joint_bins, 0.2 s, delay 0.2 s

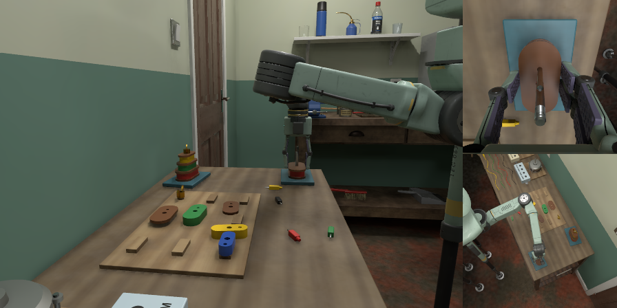R joints 4 104 90 111 77 86 -14, 455 -402 853, 0 0 -100, -99 17 0, 53. Torso joints 616. Base. Camera 685 650 1098, -2 -98 -20, -100 2 -1

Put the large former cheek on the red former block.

128 128 128 128 128 128 127 145 128 128 128 128
